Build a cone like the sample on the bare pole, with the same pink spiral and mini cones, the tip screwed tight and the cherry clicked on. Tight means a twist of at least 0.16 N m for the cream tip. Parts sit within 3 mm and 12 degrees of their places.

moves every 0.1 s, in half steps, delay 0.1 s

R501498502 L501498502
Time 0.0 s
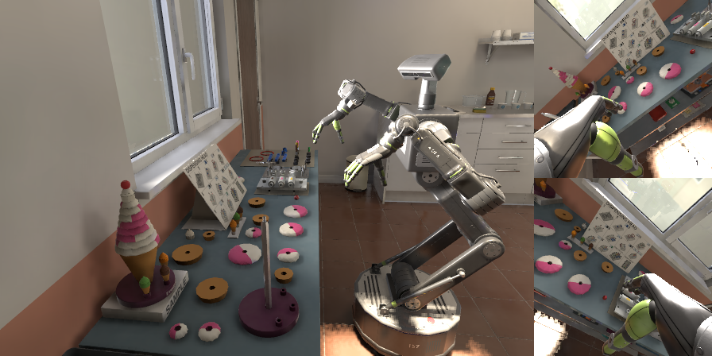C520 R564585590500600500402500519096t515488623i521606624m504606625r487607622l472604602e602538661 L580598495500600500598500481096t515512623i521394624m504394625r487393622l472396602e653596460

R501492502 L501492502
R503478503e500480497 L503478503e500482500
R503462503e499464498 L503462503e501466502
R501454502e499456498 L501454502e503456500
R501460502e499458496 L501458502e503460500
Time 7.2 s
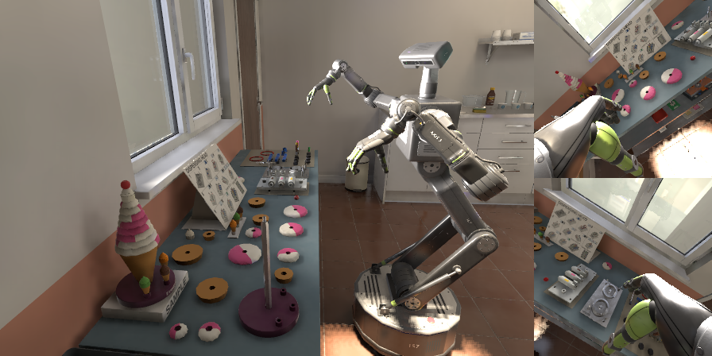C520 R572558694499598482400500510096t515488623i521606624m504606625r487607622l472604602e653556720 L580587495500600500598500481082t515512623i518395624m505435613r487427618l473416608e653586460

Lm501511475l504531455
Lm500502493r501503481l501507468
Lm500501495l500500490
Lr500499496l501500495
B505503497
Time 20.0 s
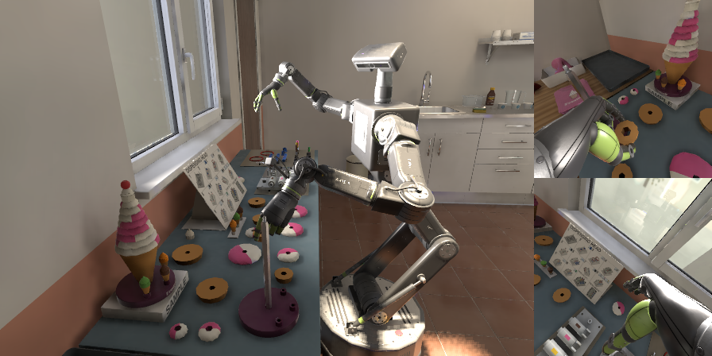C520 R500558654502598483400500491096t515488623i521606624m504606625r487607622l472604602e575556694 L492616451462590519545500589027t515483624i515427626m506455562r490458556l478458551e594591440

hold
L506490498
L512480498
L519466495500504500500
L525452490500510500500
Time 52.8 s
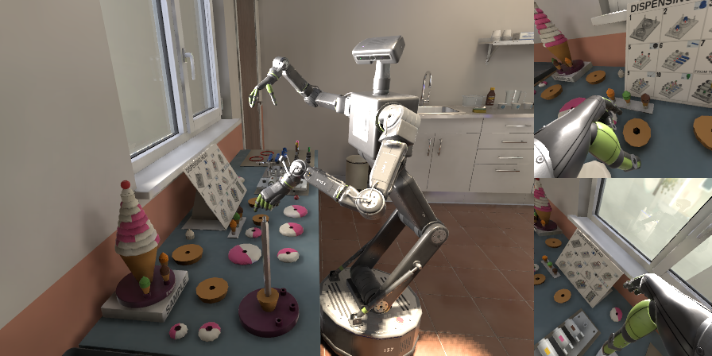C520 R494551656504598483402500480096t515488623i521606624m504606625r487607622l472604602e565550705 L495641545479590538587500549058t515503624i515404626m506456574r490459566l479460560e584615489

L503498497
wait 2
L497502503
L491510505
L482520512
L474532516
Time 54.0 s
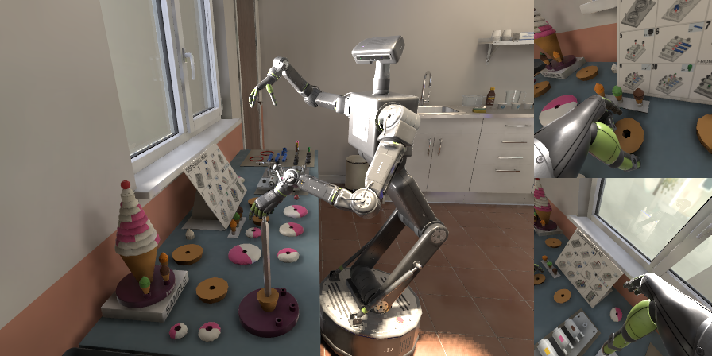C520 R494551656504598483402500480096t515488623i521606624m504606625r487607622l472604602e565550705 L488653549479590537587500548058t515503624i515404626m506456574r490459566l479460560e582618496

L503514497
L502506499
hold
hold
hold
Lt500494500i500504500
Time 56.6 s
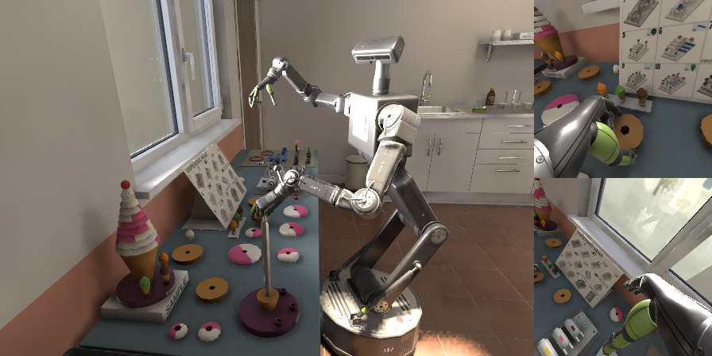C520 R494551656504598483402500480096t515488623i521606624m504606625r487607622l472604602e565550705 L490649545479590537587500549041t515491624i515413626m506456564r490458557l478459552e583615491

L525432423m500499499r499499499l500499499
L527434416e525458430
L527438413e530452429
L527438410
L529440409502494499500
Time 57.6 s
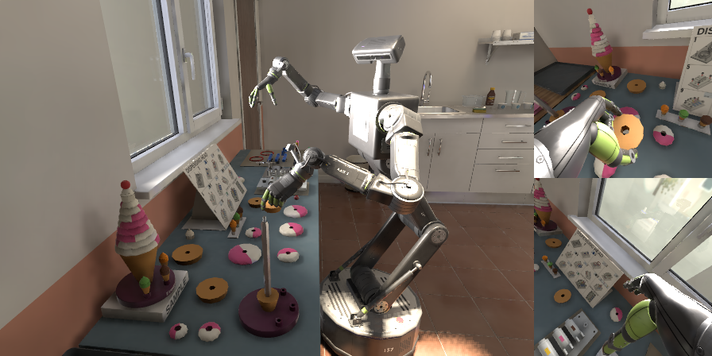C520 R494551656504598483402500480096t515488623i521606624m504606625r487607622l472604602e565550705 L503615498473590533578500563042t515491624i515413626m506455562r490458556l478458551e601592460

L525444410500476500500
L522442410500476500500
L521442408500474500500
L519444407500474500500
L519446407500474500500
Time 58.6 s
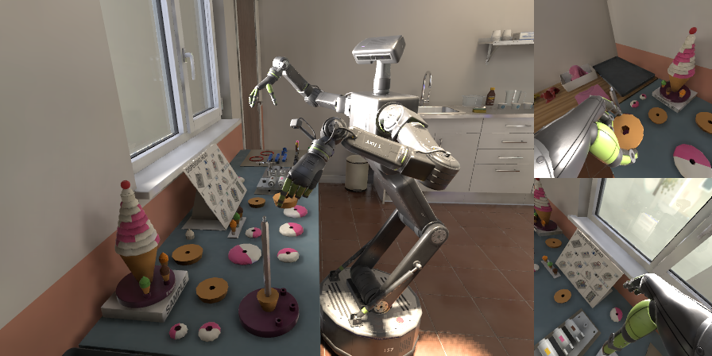C520 R494551656504598483402500480096t515488623i521606624m504606625r487607622l472604602e565550705 L511588448461590518542500591042t515491624i515413626m506455562r490458556l478458551e612571451

L498464403500474500500
L494470404498476501500
L489476414497480500500
L486486429499486498500
L484492449
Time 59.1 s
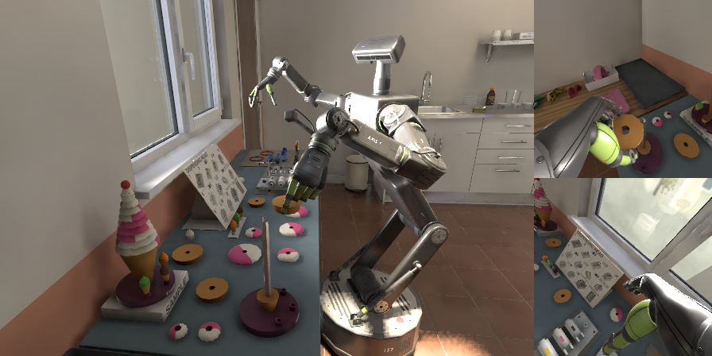C520 R494551656504598483402500480096t515488623i521606624m504606625r487607622l472604602e565550705 L509579419458590509519499598042t515491624i515413626m506455562r490458556l478458551e600571453

L489496470
L493498488
L498498494498498501500
hold
hold
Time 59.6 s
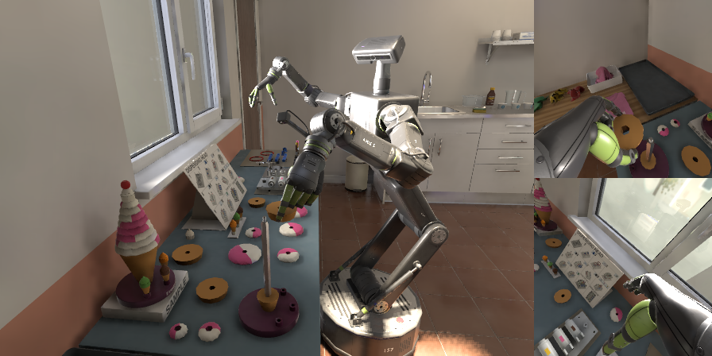C520 R494551656504598483402500480096t515488623i521606624m504606625r487607622l472604602e565550705 L506579412458590508517500599042t515491624i515413626m506455562r490458556l478458551e596571453

L501496502498500501500
hold
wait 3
L503498503
L502498506
hold
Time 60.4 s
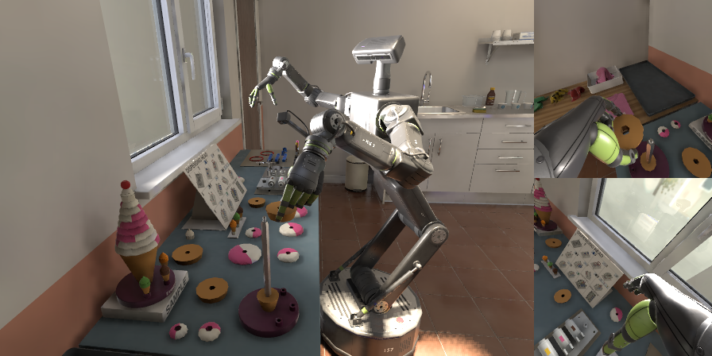C520 R494551656504598483402500480096t515488623i521606624m504606625r487607622l472604602e565550705 L506579412457590507517500599042t515491624i515413626m506455562r490458556l478458551e596571453

L503496503
hold
hold
L497496505
L490498510
L480500519499500498500
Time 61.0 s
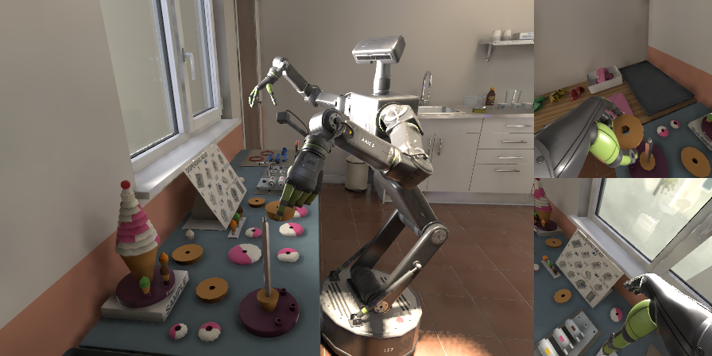C520 R494551656504598483402500480096t515488623i521606624m504606625r487607622l472604602e565550705 L505578413457590507517500599042t515491624i515413626m506455562r490458556l478458551e595571454

L471502524
L468502527
L472502526499500498500
L480506519
L490512510
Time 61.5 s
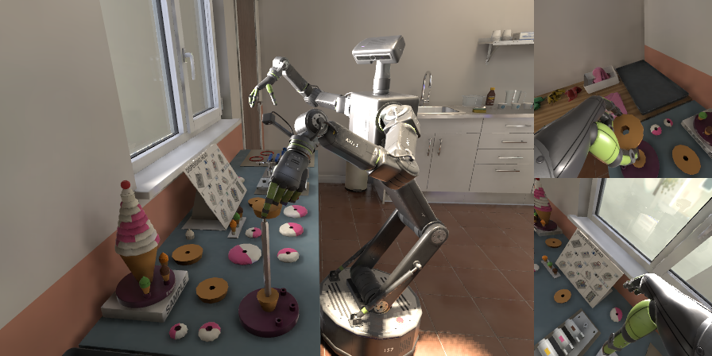C520 R494551656504598483402500480096t515488623i521606624m504606625r487607622l472604602e565550705 L497580419459591506517501599042t515491624i515413626m506455562r490458556l478458551e588572456

L498516504
L501518502
L503518500
L503518500
L501518502
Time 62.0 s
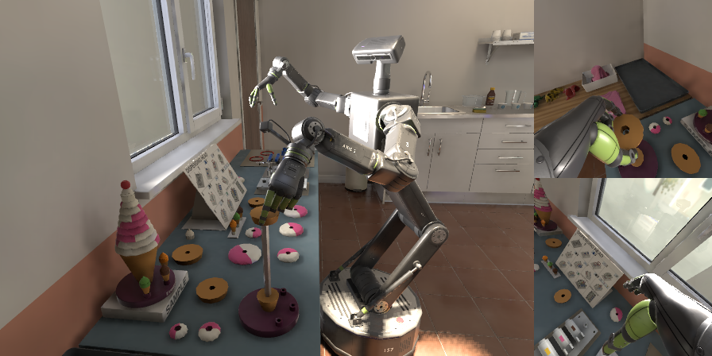C520 R494551656504598483402500480096t515488623i521606624m504606625r487607622l472604602e565550705 L496585420459591506517501599042t515491624i515413626m506455562r490458556l478458551e588575457

L501522502
L503534500e512510498
L503546500e514514499
L503560500e513518500
L501572502
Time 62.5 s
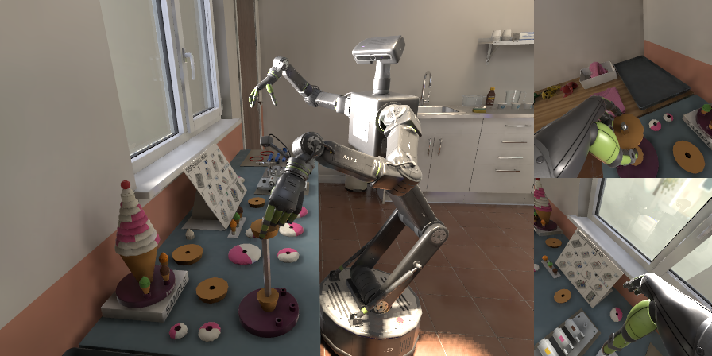C520 R494551656504598483402500480096t515488623i521606624m504606625r487607622l472604602e565550705 L496598420459591506517501598042t515491624i515413626m506455562r490458556l478458551e592579457

L501578502
L501580502
L501582502
L503582500
L503580500
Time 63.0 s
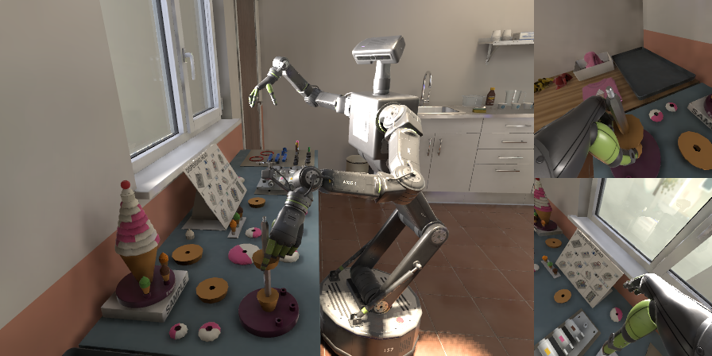C520 R494551656504598483402500480096t515488623i521606624m504606625r487607622l472604602e565550705 L496621420459591507517500598042t515491624i515413626m506455562r490458556l478458551e595587459

L501576502
L501566502
L503554500
L503540500e495510507
L501526502e495504504
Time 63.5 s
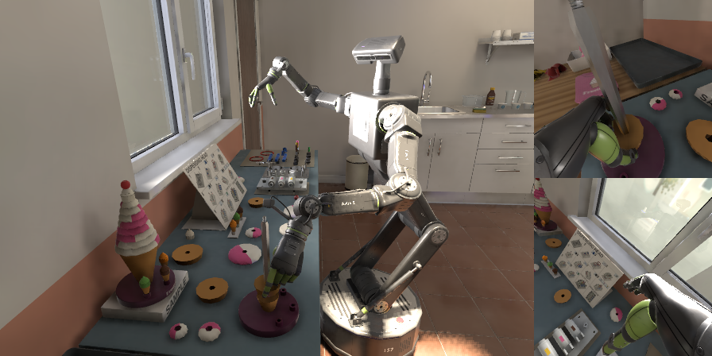C520 R494551656504598483402500480096t515488623i521606624m504606625r487607622l472604602e565550705 L496637420459591507518500598042t515491624i515413626m506455562r490458556l478458551e595592462

L503514500
L503508500
L501502502500498500500
L501498502
hold
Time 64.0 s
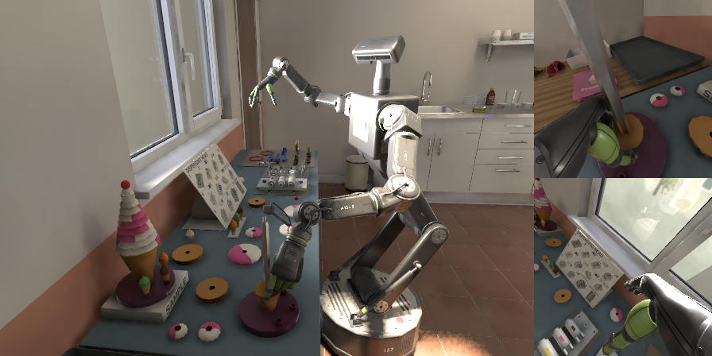C520 R494551656504598483402500480096t515488623i521606624m504606625r487607622l472604602e565550705 L496641420459591507517500599042t515491624i515413626m506455562r490458556l478458551e595593463

hold
L503500500t500493500i501508500
Lt500501500i500501500
Lt500502500i500498500
Lt500504500i500496500
Lt500509500i500492500m500501503r500501502l500501501
Lt500509500m500501507r501503503l501503503
Li500497500m500502507r500501506l500501504
L504490502t499509499i500493499m500501507r500501504l500501503
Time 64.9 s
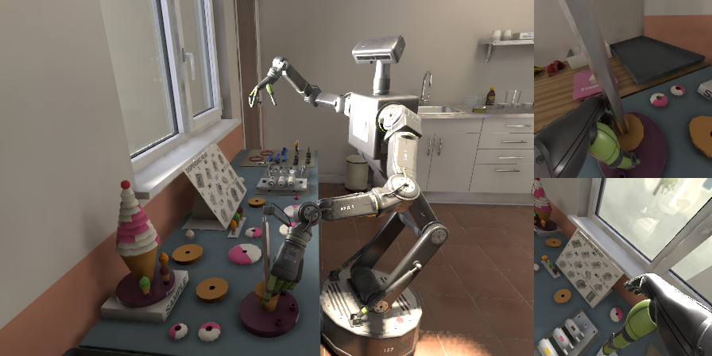C520 R494551656504598483402500480096t515488623i521606624m504606625r487607622l472604602e565550705 L496641420459591507517500599055t515500625i515405626m506456566r490459558l478459552e595593463

L510482502m500500505r500500503l500499504
L522472508t500505500r500500502l501501504
L535466518r500500502l501501504
L545470536m500500501r500500502
L548476556r500500502
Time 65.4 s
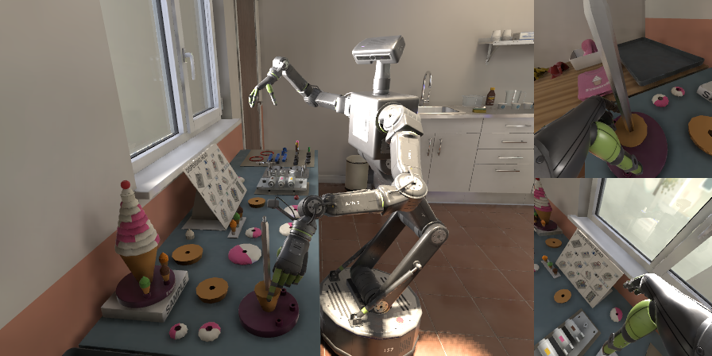C520 R494551656504598483402500480096t515488623i521606624m504606625r487607622l472604602e565550705 L502636423459591506516501599067t515509624i515398625m506457574r490460564l479461559e604591459

L548484577500502500500r500500502
L540490594
L528494601500506500500e525496495
L515496607500512500500e510502500
L502496607502520499500
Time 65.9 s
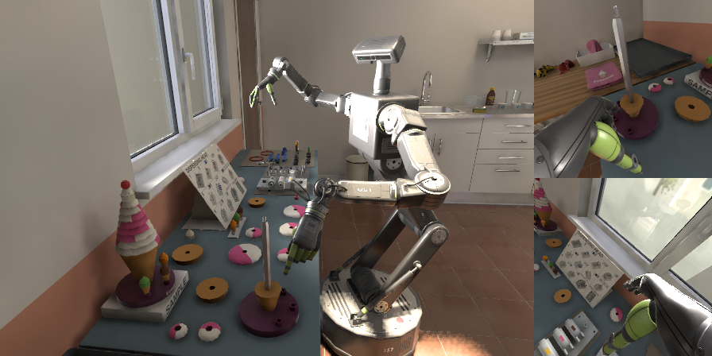C520 R494551656504598483402500480096t515488623i521606624m504606625r487607622l472604602e565550705 L512633443458591507518501598067t515509624i515398625m506457574r490460566l479461560e613589456

L494494606502526499500
L488494605500528500500
L482494605500528500500
L478496603502530499500
L477496601502530499500e464524522
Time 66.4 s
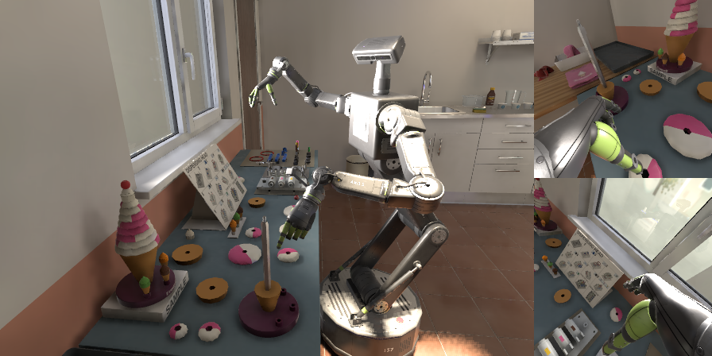C520 R494551656504598483402500480096t515488623i521606624m504606625r487607622l472604602e564550705 L510632473461591516540501592067t515509624i515398625m506457574r490460566l479461560e610594460

L476494603501528502500e459524526
L474494601501528502500e456528531
L474498601500528500500e453530534
L476498603500528500500e449526536
L476498603503528500500
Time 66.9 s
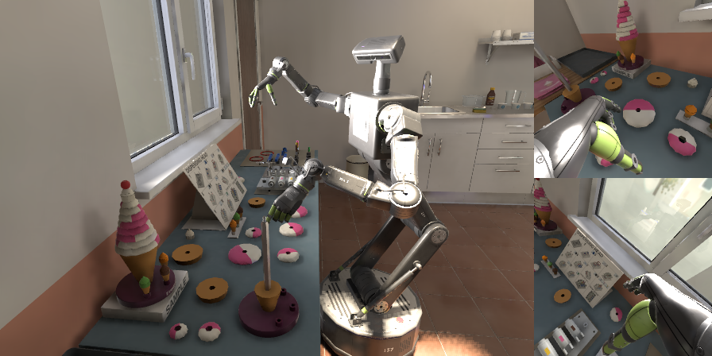C520 R494551656504598483402500480096t515488623i521606624m504606625r487607622l472604602e565550705 L502631504468591527565501576067t515509624i515398625m506457574r490460566l479461560e596603470

L474498601503528500500
L477500601500528500500
L480500602500528500500
L481502603501528502500e454510545
L483504602501528502500e454506545
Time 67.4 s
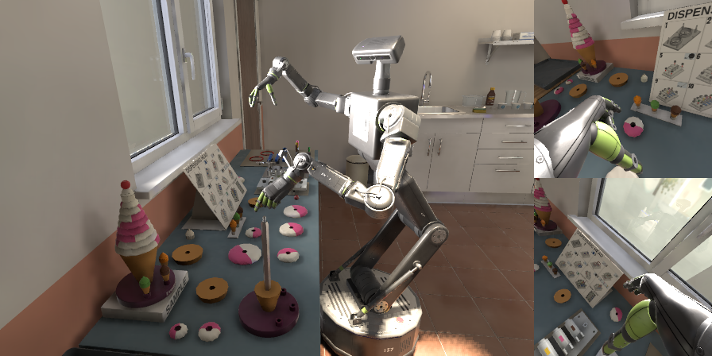C520 R494551656504598483402500480096t515488623i521606624m504606625r487607622l472604602e565550705 L496631533477591535583500556067t515509624i515398625m506457574r490460566l479461560e582609482

L484504601501528502500e455508550
L486506602503528500500e458508553
L488508603502528499500e460504556
L488510603500528500500e462502557
L489514600501526502500e464502558
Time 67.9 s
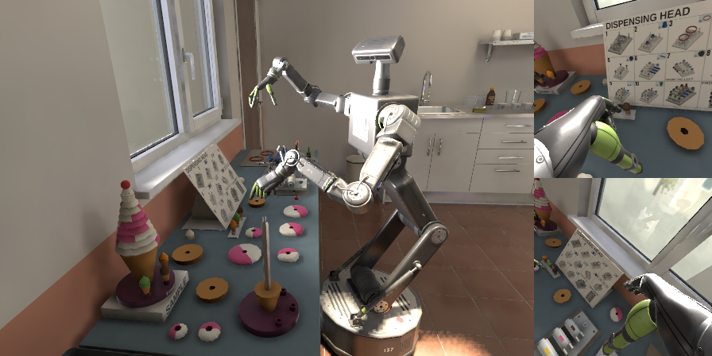C520 R494551656504598483402500480096t515488623i521606624m504606625r487607622l472604602e565550705 L492633560486591540594500534067t515509624i515398625m506457574r490460566l479461560e573610494

L489516594501522502500e467502558
L491518577501516502500
L493518560500510500500
L496516537500504500500
L497510518
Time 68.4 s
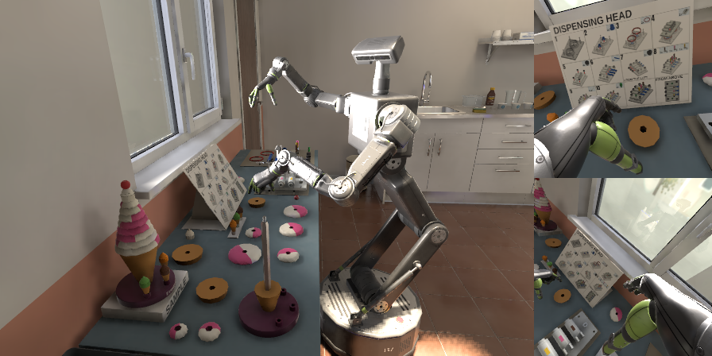C520 R494551656504598483402500480096t515488623i521606624m504606625r487607622l472604602e565550705 L489639585494591542599500515067t515509624i515398625m506457574r490460566l479461560e565611510

L499506506
L501502502
hold
hold
hold
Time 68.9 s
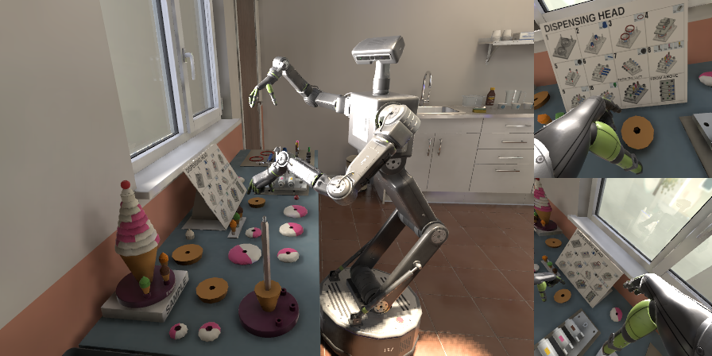C520 R494551656504598483402500480096t515488623i521606624m504606625r487607622l472604602e564550705 L488640587493590542599500516067t515509624i515398625m506457574r490460566l479461560e565611511

hold
hold
L502498496
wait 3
L498502501
L494508508
L487520519
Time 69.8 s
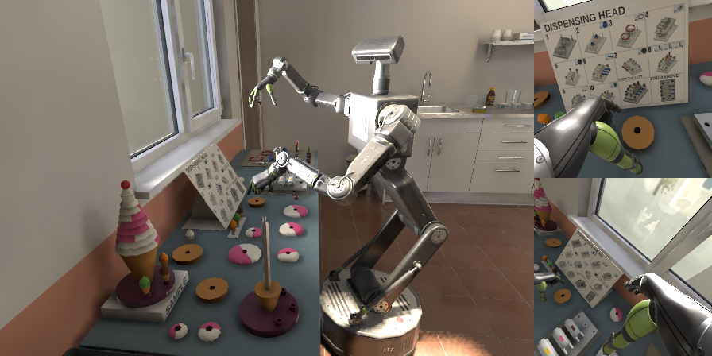C520 R494551656504598483402500480096t515488623i521606624m504606625r487607622l472604602e564550705 L487641587493590542599500516067t515509624i515398625m506457574r490460566l479461560e564611512

L482532525
L485538523
L489540514
L495536507
L501528502
